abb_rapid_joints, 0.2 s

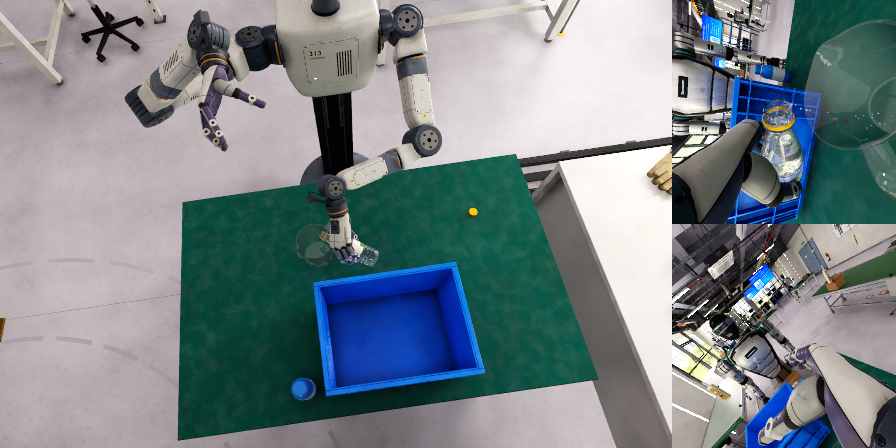R joints 92 61 -35 130 -120 91 -47, 490 -225 671, 71 66 -24, 67 -74 -4, 96, tips 15 -12 123, 21 106 124, 4 106 125, -13 107 122, -28 104 102. L joints 58 6 -74 82 8 -86 30, 629 -19 160, 29 50 -82, -88 47 -2, 47, tips 17 -14 125, 21 -75 126, 3 -78 126, -13 -74 121, -28 -69 109. Torso joints 804. Camera 1042 -60 1350, -39 0 -92, 13 99 -6
T_ROB_R: MoveAbsJ [91.6,60.9,-35.2,129.6,-120.4,90.8,-47.0], vmax, fine, tool0;
T_ROB_R: g_MoveTo 96.0;
T_ROB_R: Set_thumb [14.9,-11.9,123.1];
T_ROB_R: Set_index [21.1,105.6,124.2];
T_ROB_R: Set_middle [3.9,106.2,125.3];
T_ROB_R: Set_ring [-12.5,106.7,121.6];
T_ROB_R: Set_little [-28.1,104.3,102.2];
T_ROB_L: MoveAbsJ [58.4,5.5,-74.0,82.2,7.8,-85.7,29.6], vmax, fine, tool0;
T_ROB_L: g_MoveTo 47.3;
T_ROB_L: Set_thumb [16.7,-14.4,124.5];
T_ROB_L: Set_index [20.9,-75.1,125.5];
T_ROB_L: Set_middle [3.3,-78.3,125.5];
T_ROB_L: Set_ring [-13.1,-73.6,121.5];
T_ROB_L: Set_little [-27.9,-69.4,109.4];
Set_torso [803.9];

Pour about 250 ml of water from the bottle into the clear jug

T_ROB_R: MoveAbsJ [91.6,61.0,-35.2,129.7,-120.3,90.8,-46.9], vmax, fine, tool0;
T_ROB_L: MoveAbsJ [58.8,5.0,-75.1,81.9,6.6,-87.1,29.1], vmax, fine, tool0;
T_ROB_L: g_MoveTo 32.5;
T_ROB_L: Set_thumb [17.3,-48.3,115.5];
T_ROB_L: Set_index [20.2,-55.0,120.6];
T_ROB_L: Set_middle [3.8,-66.5,122.6];
T_ROB_L: Set_ring [-11.9,-69.4,120.8];
T_ROB_L: Set_little [-27.9,-69.3,109.4];
